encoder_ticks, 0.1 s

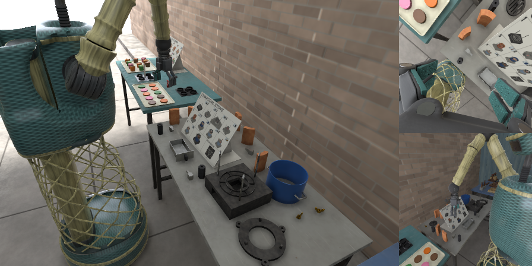R joints 150 -2 39 125 -31 -33 38, 503 71 349, 0 1 -100, 41 -91 -1, 112. Torso joints 705. Base. Camera 14 -1231 892, 41 73 -54, 88 -47 3
3752,2020,2487,3475,1695,1676,2481,112,705,0,0,2048

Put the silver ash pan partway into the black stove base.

3726,2041,2438,3521,1601,1731,2403,112,705,0,0,2048
